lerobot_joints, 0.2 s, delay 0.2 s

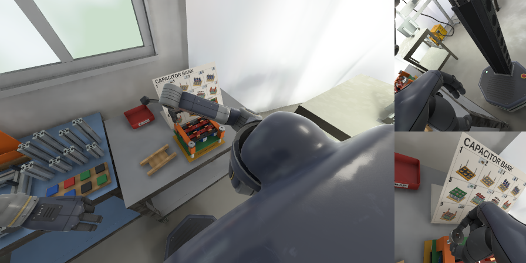R joints 55 63 -74 106 29 -102 74, 510 -292 164, 2 4 -100, 75 -66 -1, 14, tips 15 26 124, 15 65 125, 7 45 63, -10 43 56, -22 42 51. L joints 56 71 -81 102 110 -99 -82, 339 168 162, 0 0 -100, 68 74 0, 40, tips 15 -19 124, 24 -74 125, 6 -74 126, -10 -40 66, -21 -39 60. Torso joints 631. Base. Head -43 51. Camera 90 -52 636, 46 -43 -78, -68 -73 0
{"right_j1.pos": 54.6, "right_j2.pos": 62.6, "right_j3.pos": -74.2, "right_j4.pos": 105.7, "right_j5.pos": 29.1, "right_j6.pos": -101.6, "right_j7.pos": 74.4, "right_grip.pos": 14, "right_thumb_x.pos": 15.3, "right_thumb_y.pos": 26.0, "right_thumb_z.pos": 124.0, "right_index_x.pos": 15.2, "right_index_y.pos": 64.8, "right_index_z.pos": 125.1, "right_middle_x.pos": 6.6, "right_middle_y.pos": 44.9, "right_middle_z.pos": 62.6, "right_ring_x.pos": -10.0, "right_ring_y.pos": 42.9, "right_ring_z.pos": 56.3, "right_little_x.pos": -21.8, "right_little_y.pos": 42.0, "right_little_z.pos": 50.7, "left_j1.pos": 55.7, "left_j2.pos": 71.2, "left_j3.pos": -81.0, "left_j4.pos": 102.2, "left_j5.pos": 110.4, "left_j6.pos": -99.3, "left_j7.pos": -82.1, "left_grip.pos": 42, "left_thumb_x.pos": 14.6, "left_thumb_y.pos": -19.1, "left_thumb_z.pos": 124.0, "left_index_x.pos": 24.2, "left_index_y.pos": -74.0, "left_index_z.pos": 125.5, "left_middle_x.pos": 6.5, "left_middle_y.pos": -74.3, "left_middle_z.pos": 125.5, "left_ring_x.pos": -9.8, "left_ring_y.pos": -39.9, "left_ring_z.pos": 65.8, "left_little_x.pos": -21.3, "left_little_y.pos": -38.8, "left_little_z.pos": 59.6, "t1.pos": 630.6, "forward.pos": 0.0, "left.pos": 0.0, "turn_left.pos": 0.0, "pan.pos": -42.9, "tilt.pos": 50.9}

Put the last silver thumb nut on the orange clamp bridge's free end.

{"right_j1.pos": 56.1, "right_j2.pos": 60.8, "right_j3.pos": -75.9, "right_j4.pos": 106.3, "right_j5.pos": 27.2, "right_j6.pos": -99.9, "right_j7.pos": 74.6, "right_grip.pos": 0, "right_thumb_x.pos": 15.3, "right_thumb_y.pos": 40.0, "right_thumb_z.pos": 120.0, "right_index_x.pos": 16.9, "right_index_y.pos": 52.3, "right_index_z.pos": 121.3, "right_middle_x.pos": 6.6, "right_middle_y.pos": 45.0, "right_middle_z.pos": 62.6, "right_ring_x.pos": -10.3, "right_ring_y.pos": 42.3, "right_ring_z.pos": 56.2, "right_little_x.pos": -21.2, "right_little_y.pos": 41.1, "right_little_z.pos": 51.2, "left_j1.pos": 55.7, "left_j2.pos": 71.2, "left_j3.pos": -81.0, "left_j4.pos": 102.2, "left_j5.pos": 110.4, "left_j6.pos": -99.3, "left_j7.pos": -82.1, "left_grip.pos": 42, "left_thumb_x.pos": 14.5, "left_thumb_y.pos": -18.4, "left_thumb_z.pos": 123.8, "left_index_x.pos": 24.8, "left_index_y.pos": -73.8, "left_index_z.pos": 125.4, "left_middle_x.pos": 6.0, "left_middle_y.pos": -73.8, "left_middle_z.pos": 125.4, "left_ring_x.pos": -9.8, "left_ring_y.pos": -39.8, "left_ring_z.pos": 65.8, "left_little_x.pos": -21.0, "left_little_y.pos": -38.9, "left_little_z.pos": 59.1, "t1.pos": 630.6, "forward.pos": 0.0, "left.pos": 0.1, "turn_left.pos": 0.0, "pan.pos": -42.9, "tilt.pos": 50.8}
